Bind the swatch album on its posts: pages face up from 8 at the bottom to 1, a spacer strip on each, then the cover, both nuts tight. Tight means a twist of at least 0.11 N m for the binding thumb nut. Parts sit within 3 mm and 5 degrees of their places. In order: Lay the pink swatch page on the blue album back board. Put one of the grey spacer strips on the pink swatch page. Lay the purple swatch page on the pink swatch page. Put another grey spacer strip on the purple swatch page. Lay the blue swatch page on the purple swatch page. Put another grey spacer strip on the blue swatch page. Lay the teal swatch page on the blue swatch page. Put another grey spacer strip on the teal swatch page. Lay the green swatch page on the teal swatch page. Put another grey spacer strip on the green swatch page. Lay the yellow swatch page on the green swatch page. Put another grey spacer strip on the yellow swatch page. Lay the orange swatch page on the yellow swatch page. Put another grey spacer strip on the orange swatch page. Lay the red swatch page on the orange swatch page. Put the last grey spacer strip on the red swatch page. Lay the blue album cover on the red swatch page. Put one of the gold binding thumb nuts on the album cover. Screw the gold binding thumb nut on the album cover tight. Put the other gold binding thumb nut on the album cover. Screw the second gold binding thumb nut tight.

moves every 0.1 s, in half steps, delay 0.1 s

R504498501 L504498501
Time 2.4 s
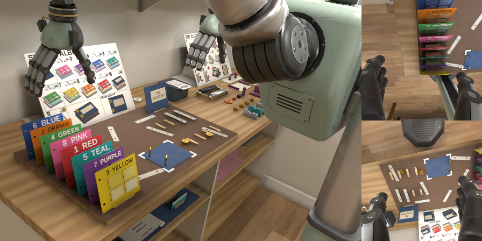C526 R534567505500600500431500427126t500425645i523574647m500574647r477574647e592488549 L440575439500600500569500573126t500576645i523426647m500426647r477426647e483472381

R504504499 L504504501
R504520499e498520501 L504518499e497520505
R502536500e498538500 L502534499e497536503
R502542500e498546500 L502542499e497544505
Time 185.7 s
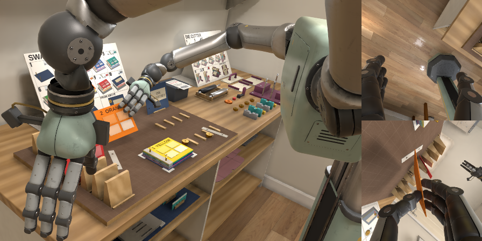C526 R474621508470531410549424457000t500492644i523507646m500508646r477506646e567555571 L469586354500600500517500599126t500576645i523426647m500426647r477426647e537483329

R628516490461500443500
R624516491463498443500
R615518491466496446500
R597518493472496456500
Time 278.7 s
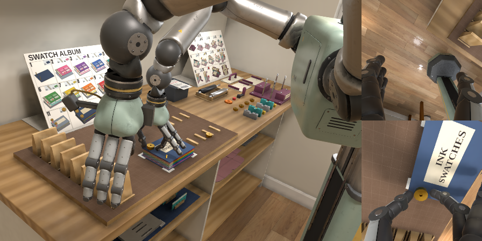C526 R497637484500600500599500483030t500475645i523602630m500523647r477603629e533521532 L484587373500600500516500599126t500576645i523426647m500426647r477426647e552483349

R502498500500402500500
R502498500500400500500e499504498
R501498502500400500500t500502500m500499500
R503500503500400500500t500506500m500495500e500504502
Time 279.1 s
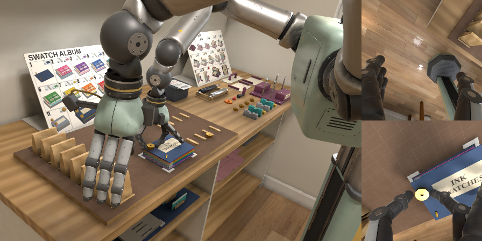C526 R496637484500600500583500555030t500475645i523602630m500523647r477603629e533521532 L484587373500600500516500599126t500576645i523426647m500426647r477426647e552483349

R501498502498402501500e499506504
R503500503498436500500t500505500m500495500
R503498503500478500500t500504499m500494499r500499501
Rt500507497i500497502m500490496r500497503
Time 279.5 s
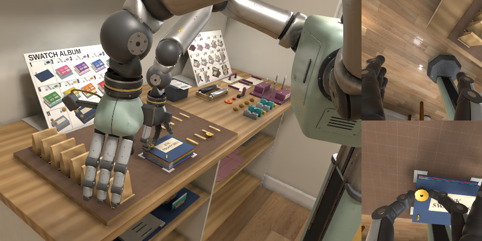C526 R496637484500600500540500592021t500479645i523602630m500519647r477603629e533520533 L484586373500600500516500599126t500576645i523426647m500426647r477426647e552483349

Rt500510496i500494505m500486494r500493506
R502498500500506500500i500494505r500493506
R502498500500542500500t500512495i500494505m500484493r500493506
R502498500500584500500t500514495i500494505m500480492r500493505
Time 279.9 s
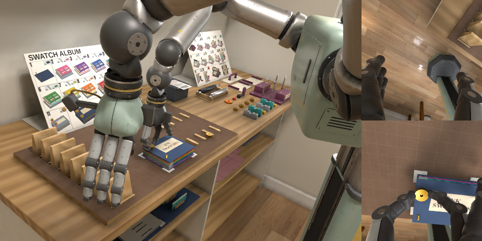C526 R496637484500600500545500589019t500481645i523597634m500517646r477597634e533520532 L484587373500600500516500599126t500576645i523426647m500426647r477426647e552483349

R502498500500604502500t500514494i500493505m500480491r500494504
R502496500500610502500t500515494i500494504m500479491r500495503
R501496502500610500500r500495503
R501498502500608500500i500496502r500494503
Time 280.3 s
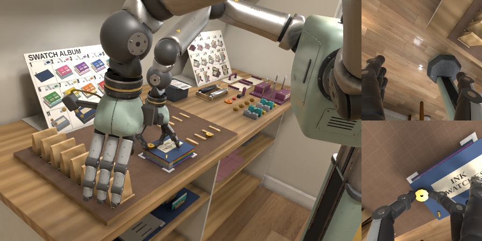C526 R496637484500600500595500531018t500481644i523589640m500517646r477589640e533527537 L484587373500600500516500599126t500576645i523426647m500426647r477426647e552483349

R502498500500608500500i500496502r500494503
R504496501500608500500i500496502r500495503e499524504
R504496501500608500500i500495502r500495503
R502498500500608500500e499510498
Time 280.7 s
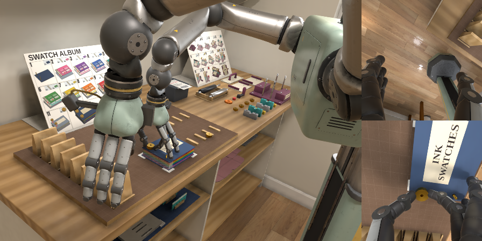C526 R497637484500600500587500451018t500481644i523585642m500517646r477583643e533533539 L484587373500600500516500599126t500576645i523426647m500426647r477426647e552483349

R501498502500590500500i500495502r500498501
R501496502500570500500i500496502e499506496
R501498502500560500500
R502498500500558500500e498492491
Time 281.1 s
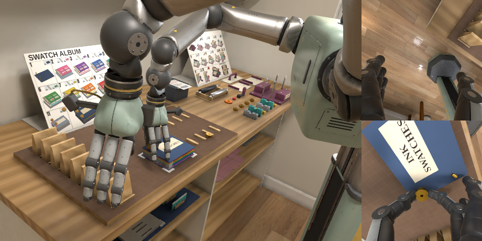C526 R497637484500600500541500409018t500481644i523579644m500517646r477580645e533535540 L484587373500600500516500599126t500576645i523426647m500426647r477426647e552483349

R504496501500560500500
R504496501500558500500
R503498503500558500500e500508502
R501498502500558500500e498494491
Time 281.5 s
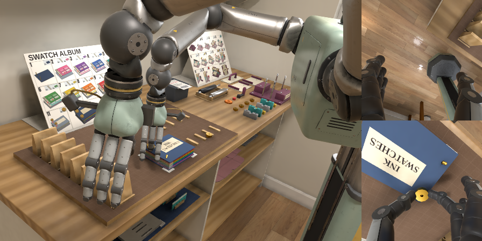C526 R497637484501600500497500400018t500481644i523578645m500517646r477580645e533536540 L484587373500600500516500599126t500576645i523426647m500426647r477426647e552483349

R502498500500558500500
R502496499500560500500e499504496
R504496501500558500500e499498496
R504498501500558500500e499494496
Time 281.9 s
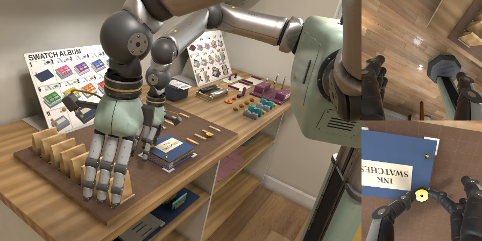C526 R497637483501600500454501411018t500481644i523578645m500517646r477580645e533536540 L484587373500600500516500599126t500576645i523426647m500426647r477426647e552483349

R504498501500558500500
R504498501500558500500
R501496502500560500500e499502496
R502498500500560500500e498488491
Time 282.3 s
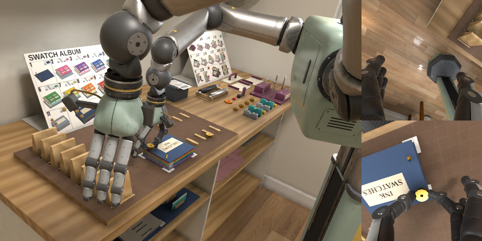C526 R497637483501600500420501440018t500481644i523578645m500517646r477580645e533536541 L484587373500600500516500599126t500576645i523426647m500426647r477426647e552483349

R504496501502558500500
R504496501502558500500
R501498502500560500500
R501498502498556500500
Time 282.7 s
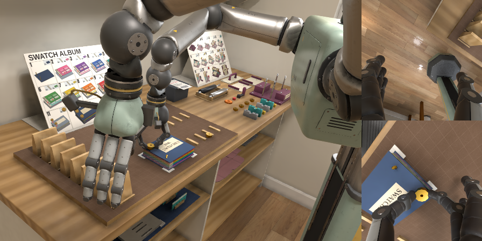C526 R496637483501600500402501480018t500481644i523578645m500517646r477580645e533536540 L484587373500600500516500599126t500576645i523426647m500426647r477426647e552483349

R502498500500536500500
R504498501500514500500
hold
R502498500500498500500
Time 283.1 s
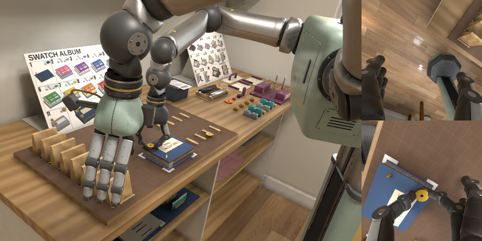C526 R496637484501600500400501502018t500481644i523578645m500517646r477580645e533539541 L484587373500600500516500599126t500576645i523426647m500426647r477426647e552483349

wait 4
Rt500509497m500487495
Rt500501500m500498500
Rt500499500m500501500
hold
Rt500499499m500500499
Rm500501500
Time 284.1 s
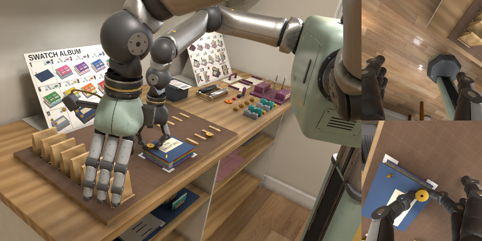C526 R496637483501600500400501501022t500479645i523578645m500519646r477580645e533538541 L484587373500600500516500599126t500576645i523426647m500426647r477426647e552483349

Rt500496500m500504500
Rt500494500i500511494m500506500r500510494
Ri500514492m500505500r500516490
Rt500497500i500516490r500517489
R504496501i500513491m500501500r500513491
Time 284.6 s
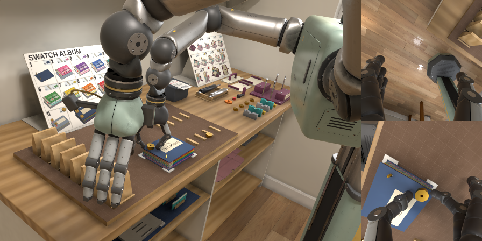C526 R496637483501600500400501501033t500474645i523588640m500525646r477591638e533538541 L484587373500600500516500599126t500576645i523426647m500426647r477426647e552483349

R504490501i500510493r500508494
R507482506500496500500i500507495r500505496
R515474514500482500500i500505496e506466510
R529474526500464502500t500499500m500501500e513450522
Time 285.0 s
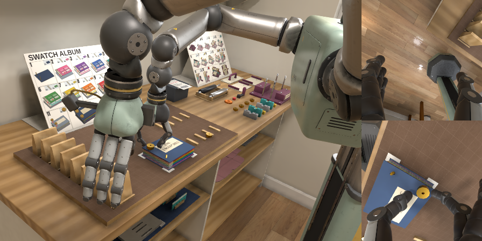C526 R497635484501600500400501498034t500474645i523600631m500525646r477601630e534537542 L484587373500600500516500599126t500576645i523426647m500426647r477426647e552483349

R549480543500440500500r500501499
R564490557500420500500i500501499
R569496564500410500500
R570498567500408500500r500502498e540476562
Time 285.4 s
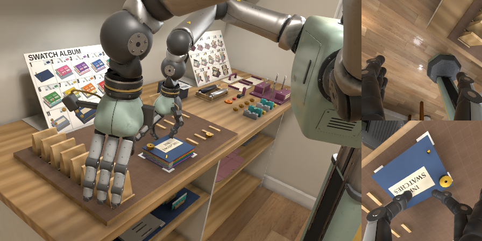C526 R508631494500600500414500449035t500473645i523602629m500526646r477601631e539529551 L484587373500600500516500599126t500576645i523426647m500426647r477426647e552483349

R572500567500406500500e545476561
R576504568500404498500e550486566
R580508569500402498500e554492565
R578510567500404500500e556494557
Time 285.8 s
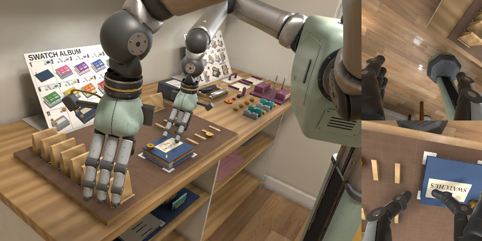C526 R524632509500600500469500405035t500473645i523602629m500526646r477601631e549524566 L484587373500600500516500599126t500576645i523426647m500426647r477426647e552483349

R576512566500406500500e564516565
R572512565500406500500e570528567
R572514567500404498500e578536567
R566518560502412500500e577540556
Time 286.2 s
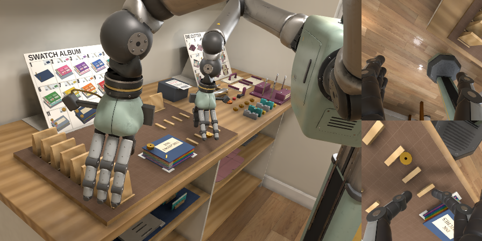C526 R540635523499600500540500408035t500473645i523602629m500526646r477601631e564526581 L484586373500600500516500599126t500576645i523426647m500426647r477426647e552483349

R556524549502426500500
R543524535500446500500
R522518518500472500500
R511512507502488500500
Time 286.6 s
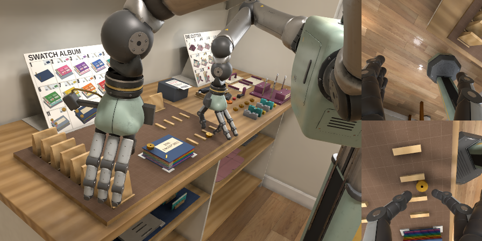C526 R551640533499600499579500438035t500473645i523602629m500526646r477601631e579534591 L484586373500600500516500599126t500576645i523426647m500426647r477426647e552483349

R503506503e498510500
Re500510500
hold
hold
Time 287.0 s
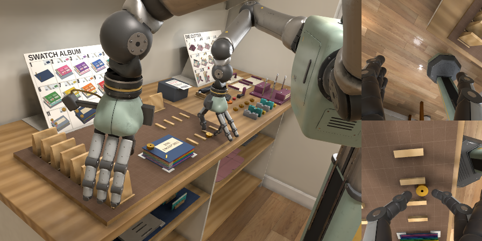C526 R552641534499600500580501441035t500473645i523602629m500526646r477601631e581536592 L484587373500600500516500599126t500576645i523426647m500426647r477426647e551483349

R502508499
R503518497t500501500m500499500r500502498
R502520499m500497500r500501499
R502518500t500505499i500496503m500492498r500499500
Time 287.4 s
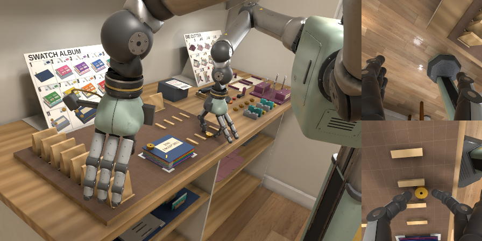C526 R552644533499600500580501441035t500473645i523602629m500526646r477601631e580537592 L484586373500600500516500599126t500576645i523426647m500426647r477426647e552483349

Rt500502500i500501500m500498500r500502498
Rt500504500m500496500e500508500
R502498499t500504501
Rm500496501
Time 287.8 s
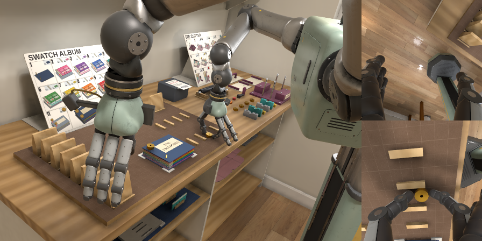C526 R552646534499600500580501440027t500476644i523603629m500521646r477599632e580539592 L484587373500600500516500599126t500576645i523426647m500426647r477426647e552483349

Rt500504500
Rt500503499i500498501m500495499r500502498
Rt500507498i500494505m500490497r500499500
Rt500510497i500494505m500486495r500496503
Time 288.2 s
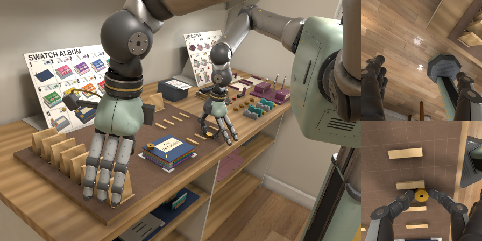C526 R552646534499600500580501440023t500478645i523602630m500519647r477599632e580539592 L484586373500600500516500599126t500576645i523426647m500426647r477426647e552483349

R502500500i500494505r500494504
Ri500494505r500496503
Ri500493505r500498502
Ri500493504
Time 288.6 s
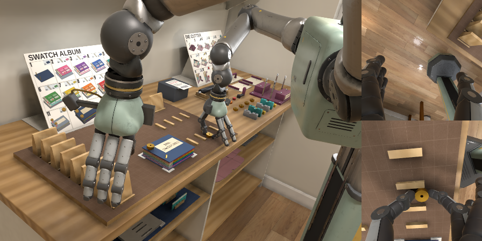C526 R552646533499600500580501440022t500479645i523595636m500519647r477589640e580539592 L484586373500600500516500599126t500576645i523426647m500426647r477426647e552483349

Ri500493504r500500499
Ri500493504m500486495r500499500
R502494499i500493504r500497502
R499488496500496500500i500493504r500493504
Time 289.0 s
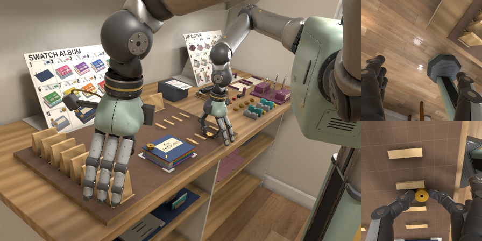C526 R552646534499600500580501440020t500480645i523586641m500518646r477588640e580539592 L484586373500600500516500599126t500576645i523426647m500426647r477426647e552483349

R492478484500480500500i500494503m500489496
R481470469500462500500i500495503r500497502
R465468450500438500500t500507498r500498501
R452470435500418500500
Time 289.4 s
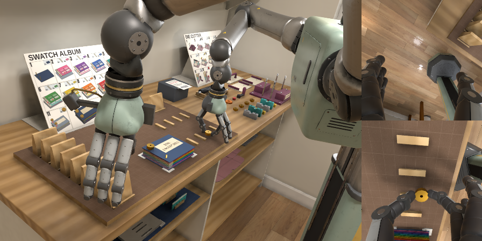C526 R549641529499600500591501459019t500480645i523579644m500517646r477583643e576537590 L484586373500600500516500599126t500576645i523426647m500426647r477426647e552483349

R447474423500408500500r500499500e409470434
R446476419500404500500m500490497r500499500e412470425
R445478421500404500500e421476421
R447482421500404500500r500497501e432480425
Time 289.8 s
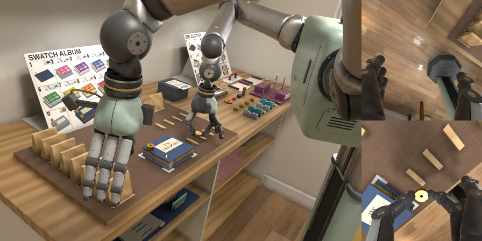C526 R536635512500600500596500529019t500480645i523578645m500517646r477581644e557531576 L484587373500600500516500599126t500576645i523426647m500426647r477426647e551483349

R447484421500404502500e439482421
R445486421500400502500t500506498m500491497r500497501e445482421
R447486423498404500500t500505498i500500499r500499500e454480419
R449486423498406500500i500502499m500492497r500501499
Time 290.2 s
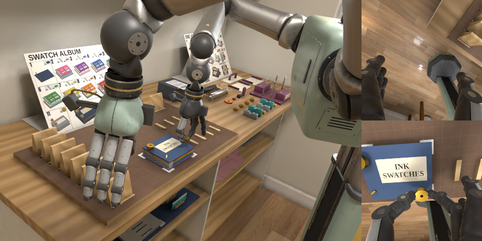C526 R524632494500600500551500586019t500480645i523578645m500517646r477578645e543526558 L484587373500600500516500599126t500576645i523426647m500426647r477426647e552483349

R449492423500406502500i500503498r500503499
R452498428500412502500r500503499
R463504443498432501500t500506498m500490497r500501500
R476510463498454501500t500507498i500499500m500489496r500499501
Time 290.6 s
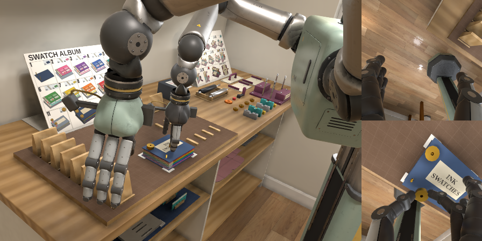C526 R512631477500600500485500599019t500480645i523580644m500517646r477581644e535523540 L484587373500600500516500599126t500576645i523426647m500426647r477426647e552483349

R491510485500478500500t500508498i500498501m500488496r500498501
R499508498500492500500r500498501
R501504502500498502500
Rt500507498i500499501m500489497r500499500
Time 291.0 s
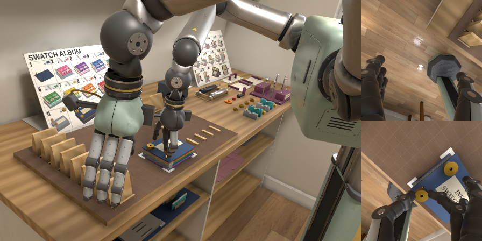C526 R510634474501600500470500595019t500480645i523579644m500517646r477579645e533524534 L484587373500600500516500599126t500576645i523426647m500426647r477426647e552483349

Rt500506498m500491497
Rt500505498i500501500m500492497r500501499
Rt500503499i500504498m500495498r500505498
Rt500502499i500508496m500496498r500508496
R504500501i500509495m500495498r500509495
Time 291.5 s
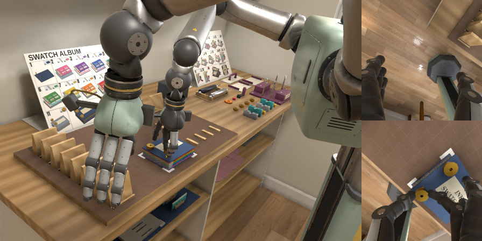C526 R510634474500600500470500595020t500480645i523579645m500518647r477580644e533524534 L484587373500600500516500599126t500576645i523426647m500426647r477426647e552483349

R502502500t500505499m500492498
R502504500t500508497i500501500m500488496r500501500
R502504500t500509497i500495502m500487496r500495503
R502504500t500508497i500494503m500488496r500493504
